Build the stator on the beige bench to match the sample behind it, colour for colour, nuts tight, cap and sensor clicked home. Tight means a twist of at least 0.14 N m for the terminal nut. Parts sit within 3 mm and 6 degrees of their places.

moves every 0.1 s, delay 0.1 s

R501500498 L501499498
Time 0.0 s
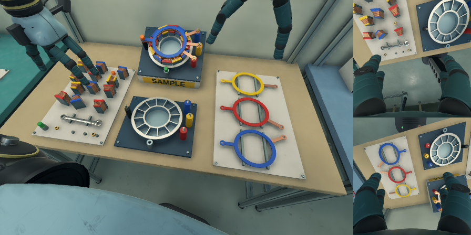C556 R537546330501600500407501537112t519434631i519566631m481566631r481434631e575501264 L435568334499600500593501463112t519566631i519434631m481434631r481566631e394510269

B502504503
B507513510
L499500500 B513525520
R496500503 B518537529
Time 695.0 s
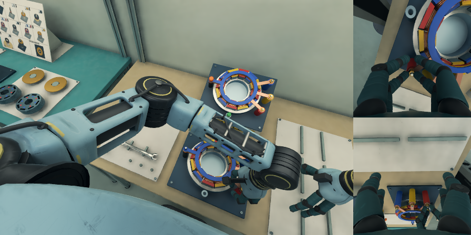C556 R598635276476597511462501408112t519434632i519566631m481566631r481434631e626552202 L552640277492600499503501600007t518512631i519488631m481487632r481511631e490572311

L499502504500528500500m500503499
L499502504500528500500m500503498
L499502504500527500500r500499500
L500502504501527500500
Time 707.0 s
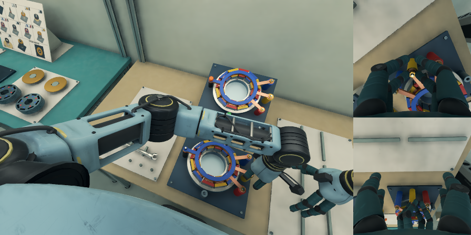C556 R598635276476597511462501408112t519434632i519566631m481566631r481434631e626552202 L568640285504600494413501451008t518512631i519488631m481487632r481514632e491579306

L495498498500527500500e502493503
L495498498500527500500e502492503
L495498499500527500500r500493497
L495499499500527500500
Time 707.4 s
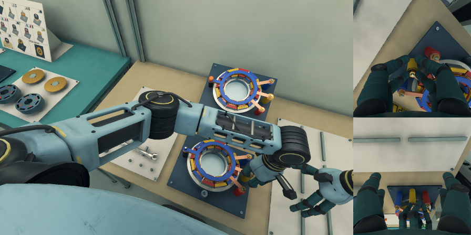C556 R598635276476597511462501408112t519434632i519566631m481566631r481434631e626552201 L567639285502600492402501479008t518512631i519488631m481488631r481514632e491577307

L494499499500527500500m500505498
L494500500500526500500r500492497
L494500501500527500500
L495500502500527500500
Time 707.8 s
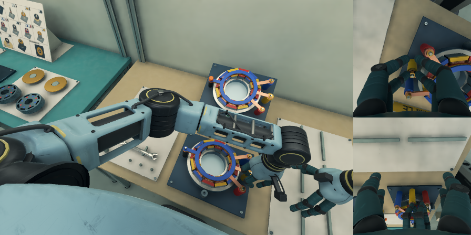C556 R598635276476597511462501408112t519434632i519566631m481566631r481434631e626552202 L566639284500600491400501507008t519512631i519488631m481489631r481514631e491577308

L495500504501527500500
L496500505501527500500m500502499r500491496
L497500506501527500500
L497500507501527500500m500501499
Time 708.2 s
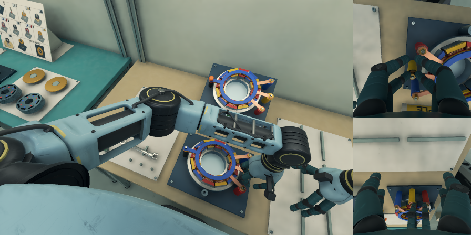C556 R598635277477597511462501408112t519434632i519566631m481566631r481434631e626553203 L564639284497600491407500536008t518512631i519488631m481491630r481513631e492576308

L498500508501527499500m500499500
L499500509501527499500m500498501r500491497
L500500510501527499500m500497501
L499500507500528500500m500498501
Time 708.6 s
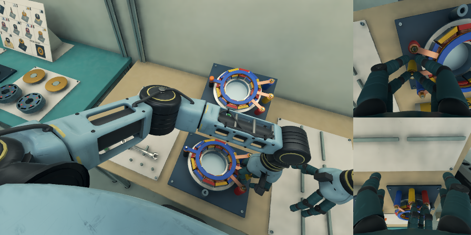C556 R598635276476597511462501408112t519434632i519566631m481566631r481434631e626552202 L563639286496600493420501561008t518512631i519488631m481489630r481507629e493574308

L497501504500527500500m500499501r500497499e502493501
L496501502500527500500m500499501r500499500
L496501501500527500500r500500501
L496501502500527500500r500502501
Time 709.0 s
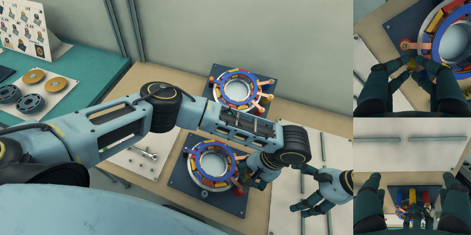C556 R598635276476597511462501408112t519434632i519566631m481566631r481434631e626553202 L562639287494600495441500581008t518512631i519488631m481487631r481507629e493573308

L496502502500527500500r500502502
L496502503500527500500m500501500r500503502
L497503503500527500500r500504502
L497503503500527500500r500505503
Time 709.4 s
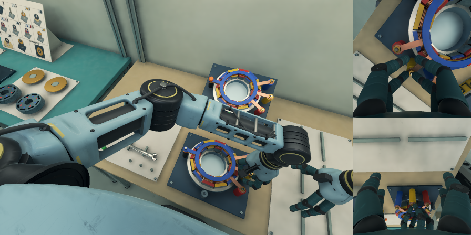C556 R598635276476597511462501408112t519434632i519566631m481566631r481434631e626553202 L561639287493600497464500593008t518512631i519488631m481487632r481507629e493572308

L498503503500527500500m500501499r500506503
L498504503500527500500r500507503
L498504504500527500500m500501499r500508504
L498504504500527500500r500509504
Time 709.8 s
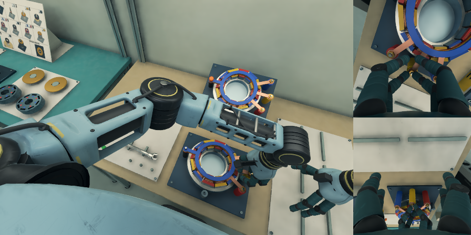C556 R598635276476597511462501408112t519434632i519566631m481566631r481434631e626553202 L561639289492600499492500600008t519512631i519488631m481488631r481507629e493571309

L499503504500527501500r500510504
L499503504500527501500
L500503504500527501500r500512505e504495499
L501504504500526501500r500512505e503495499
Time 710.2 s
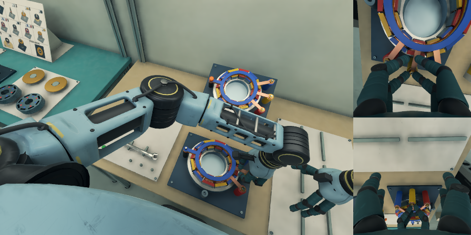C556 R598635276476597511462501408112t519434632i519566631m481566631r481434631e626553202 L561639290493600502525500597008t519512631i519488631m481488631r481508629e493569310

L501504503500522501500r500513505
L501504502500517501500r500514505
hold
Lr500515505
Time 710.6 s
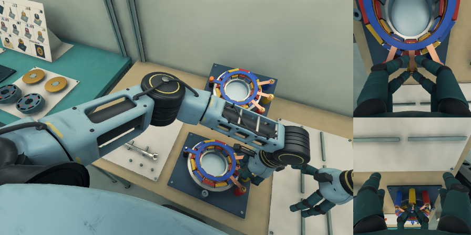C556 R598635276476597511462501408112t519434632i519566631m481566631r481434631e626552202 L562639291493600503545500590008t518512631i519488631m481488631r481511631e494568310

Lr500513504
Lm500501500r500499499
Lm500502500r500492497
Lr500490497
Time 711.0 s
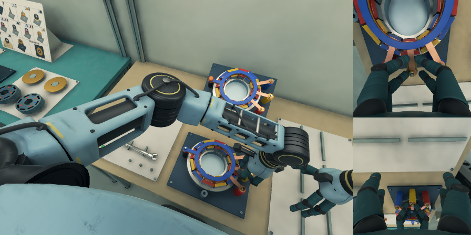C556 R598635276476597511462501408112t519434632i519566631m481566631r481434631e626552202 L561640291492600503546501589008t519512631i519488631m481486631r481519633e494568309

hold
Lm500503500
Lr500497499
Lm500504499r500497499
hold
Lt500505500i500495500m500499499r500501499
L498497499500497500500t500507500i500493500m500496499r500504499
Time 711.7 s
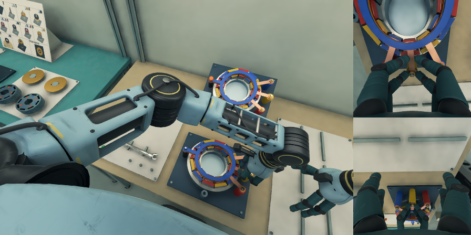C556 R598635276476597511462501408112t519434632i519566631m481566631r481434631e626552202 L561640291492600503546501589009t519513631i519487631m481486632r481514632e494568309

L498495499500493500500m500495499r500505499
L498495499500493499500
L498496499
hold
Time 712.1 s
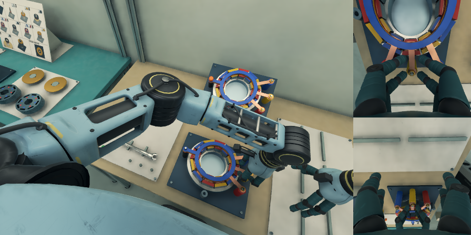C556 R598635276476597511462501408112t519434632i519566631m481566631r481434631e626552201 L561639291492600503540500592022t519519631i519481631m481482631r481519631e493568309

hold
hold
L499499499500497500500
L498498498500493500500
L498497498500486500500
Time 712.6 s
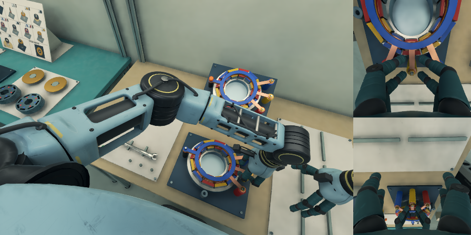C556 R598635276476597511462501408112t519434632i519566631m481566631r481434631e626552201 L561639291493600503538500592022t519519631i519481631m481481631r481519631e493568309

L498495497500479500500
L498494497500472500500
L499494497500465500500
L499494496500460500500
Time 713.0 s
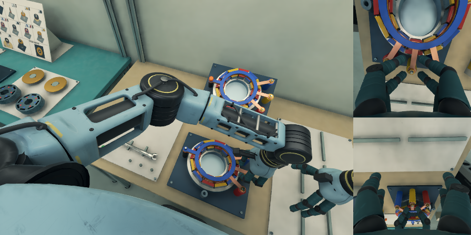C556 R598635276476597511462501408112t519434632i519566631m481566631r481434631e626552201 L561638290492600501521500598022t519519631i519481631m481481631r481519631e493568309

L500495496500457500500e500502499
L501497496500453500500e500502499
L502498497500449500500
L503499498500444500500
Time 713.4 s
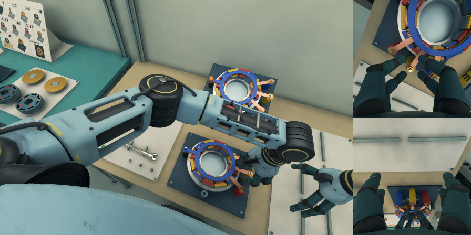C556 R598635276476597511462501408112t519434632i519566631m481566631r481434631e626552201 L562636289493600497470500595022t519519631i519481631m481481631r481519631e493570309

L505499500500440500500
L507499502500435500500
L508500504500432500500
L509499507500429499500e498507499
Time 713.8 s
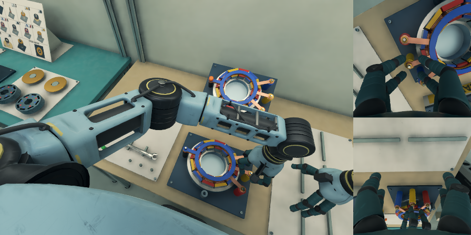C556 R598635276476597511462501408112t519434632i519566631m481566631r481434631e626552201 L564636289495600494424500565022t519519631i519481631m481481631r481519631e492572309

L510500509500427499500e498506499
L511499512500426499500e498505499
L511500515500425499500e499506498
L510500517500426500500e499506498
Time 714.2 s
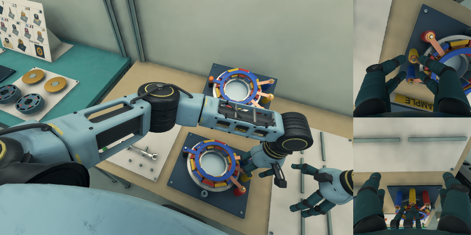C556 R598635276476597511462501408112t519434632i519566631m481566631r481434631e626552201 L568636292502600492401500483022t519519631i519481631m481481631r481519631e491574308

L508500519500428500500e499506498
L507499519500431500500e499505498
L505500518501435499500e500504497
L503500516501440499500
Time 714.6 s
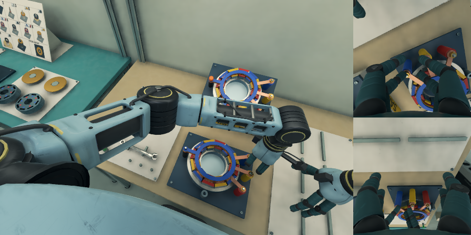C556 R598635276476597511462501408112t519434632i519566631m481566631r481434631e626552201 L571636299506600495441500419022t519519631i519481631m481481631r481519631e491576308

L502500515501445499500
L501499513501452500500
L500499510500458500500
L498500507500463500500
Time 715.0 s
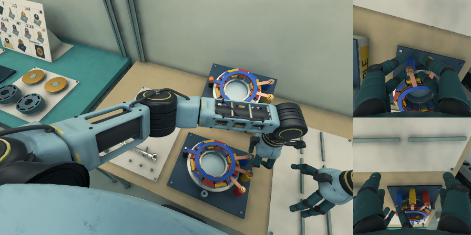C556 R598635276476597511462501408112t519434632i519566631m481566631r481434631e626552201 L572636304508600500495500400022t519519631i519481631m481481631r481519631e491578307

L498501506500467499500
L497503505501471500500
L498504504501474500500
L498504503501477500500e502501498
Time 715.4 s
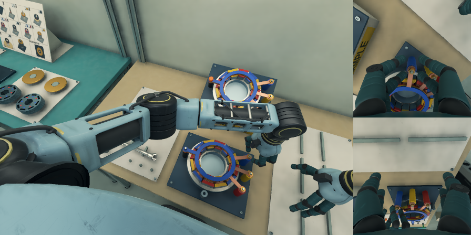C556 R598635276476597511462501408112t519434632i519566631m481566631r481434631e626552201 L572637306507600502527500404022t519519631i519481631m481481631r481519631e490579306

L498504502500481500500
L497504502500485500500
L497503501500489500500
L497503500
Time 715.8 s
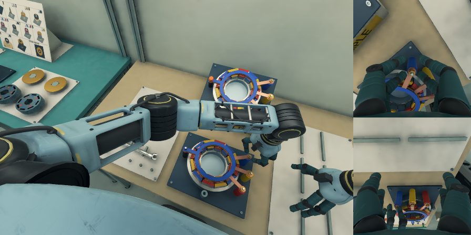C556 R598635276476597511462501408112t519434632i519566631m481566631r481434631e626552201 L572638307506600504549501413022t519519631i519481631m481481631r481519631e491579306

L498502499500496499500
L498501499
hold
L498500500500499500500
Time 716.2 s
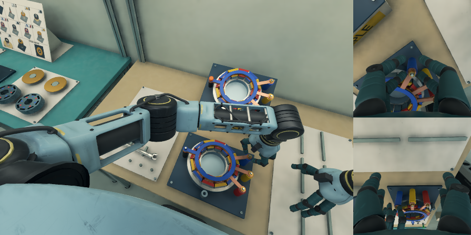C556 R598635276476597511462501408112t519434632i519566631m481566631r481434631e626552201 L571639307507600505554500416022t519519631i519481631m481481631r481519631e490580305

hold
hold
L499499499
Lt500495500i500505500m500504500r500496500
hold
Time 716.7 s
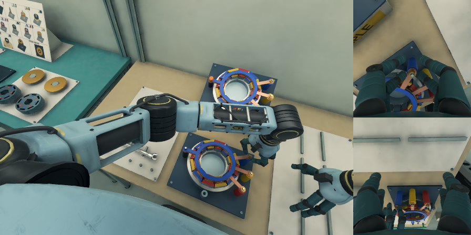C556 R598635276476597511462501408112t519434632i519566631m481566631r481434631e626552201 L571639307506600505554500416022t519519631i519481631m481481631r481519631e490580305

Lt500495500m500504500
Lt500496500i500504500m500504500r500496500
Lt500498500r500496500
Lt500497499i500505499m500504499r500496499
Lt500496498i500506498m500506498r500494498
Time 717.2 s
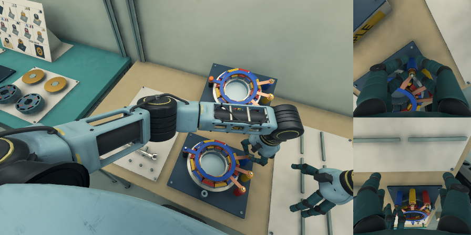C556 R598635276476597511462501408112t519434632i519566631m481566631r481434631e626552201 L571639307506600505554500416009t518512631i519487631m481486631r481514631e491580305

Li500506498m500506498
Lt500497499m500506498
hold
hold
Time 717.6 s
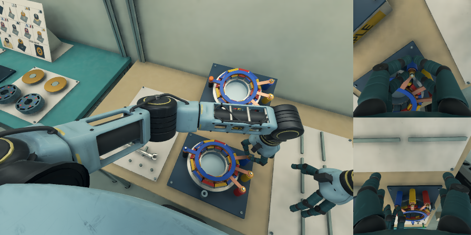C556 R598635276476597511462501408112t519434632i519566631m481566631r481434631e626552201 L571639307506600505554500416000t519508629i519493629m481487631r481513630e491580305

L498499499500505500500t500504502i500495502m500501501r500499501
L499500498500510500500
L499500497500516500500
L500500496500520500500r500498500
L500500496500522500500r500497499
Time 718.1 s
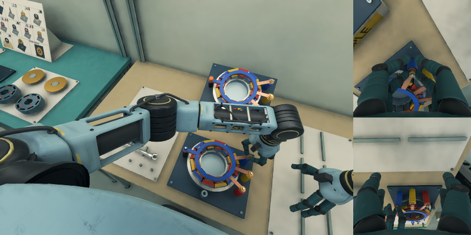C556 R598635276476597511462501408112t519434632i519566631m481566631r481434631e626552201 L571639307506600504547501412007t518512631i519489631m481487632r481514632e491580305

L500500496500524499500m500502499
L500500496500524499500m500503499
L500500496500524500500r500496499
L500499496500524500500
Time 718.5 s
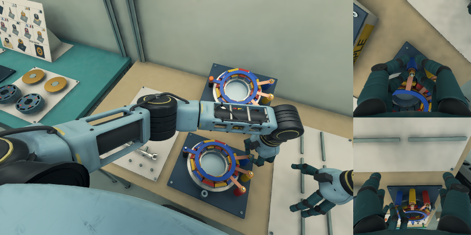C556 R598635276476597511462501408112t519434632i519566631m481566631r481434631e626552201 L572639305508600502521500402008t518512631i519488631m481486632r481513632e491579306

L500499496500524500500m500504499
L499499496500520499500m500504498r500496499
L499500497500516499500e501496502
hold
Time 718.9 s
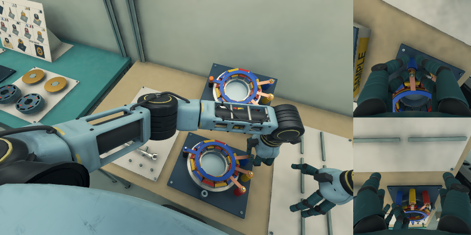C556 R598635276476597511462501408112t519434632i519566631m481566631r481434631e626552201 L572639304508600500497501400008t518512631i519488631m481487632r481513632e491579306

L499500498500505500500m500505498r500495498
hold
hold
hold
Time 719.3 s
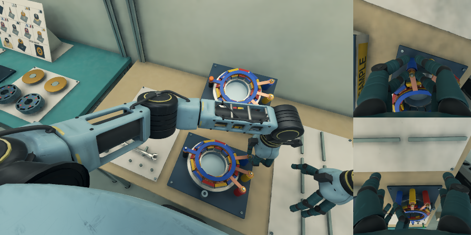C556 R598635276476597511462501408112t519434632i519566631m481566631r481434631e626552201 L573639304508600500491501400008t518512631i519488631m481487631r481513631e491578306

L499499499500505500500m500506498
L498499498500510500500
L498499497500516500500r500495498
L498499496500521500500m500507498
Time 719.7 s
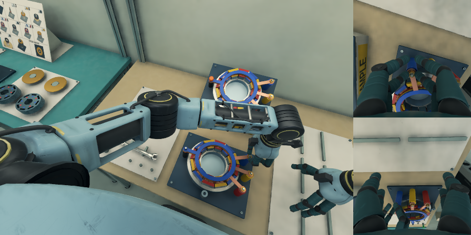C556 R598635276476597511462501408112t519434632i519566631m481566631r481434631e626552201 L572639304508600499485501401008t518512631i519488631m481487631r481513631e491578306

L498499496500524500500
L498499495500526500500
L497499496500526500500m500507498
L497498496500527500500r500494498
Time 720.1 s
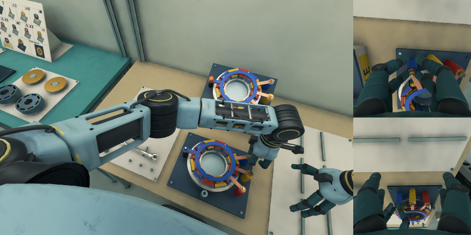C556 R598635276476597511462501408112t519434632i519566631m481566631r481434631e626552201 L572639303507600498464501407008t518512631i519488631m481487631r481513631e491577307

L497498496500527500500m500507498
L497498496500526500500
L496498496500526500500
L496499496500526500500r500493497
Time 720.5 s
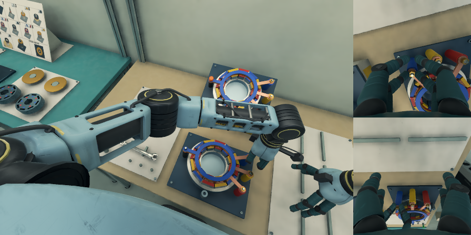C556 R598635276476597511462501408112t519434632i519566631m481566631r481434631e626552201 L572639301506600496436501423008t518512631i519488631m481487632r481513632e491577307

L496499496499526500500m500507497e502494502
L496499497500526500500e502494502
L495499497500527500500e501495502
L494499498500527500500m500507497r500492497e501497501
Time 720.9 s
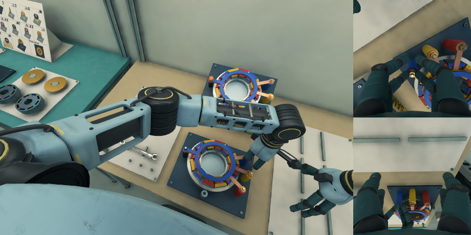C556 R598635276476597511462501408112t519434632i519566631m481566631r481434631e625552201 L571638300505600494417501444008t518512631i519488631m481488631r481514632e491575308

L493499499500527500500e501497500
L493499500500526500500r500491497
L493499501500526500500
L493499503500526500500m500505499
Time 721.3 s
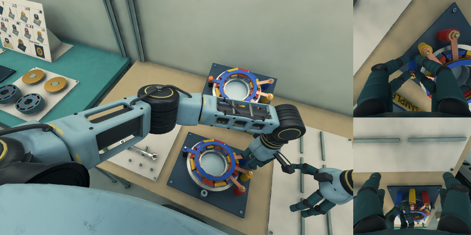C556 R597635276476597511462501408112t519434632i519566631m481566631r481434631e625552202 L569639299503600492405501470008t518512631i519488631m481490630r481513632e491575309

L493500504501526500500m500504499r500491496
L493500505501526500500m500503500
L493500507501526501500m500502500
L493499508501527501500m500501500
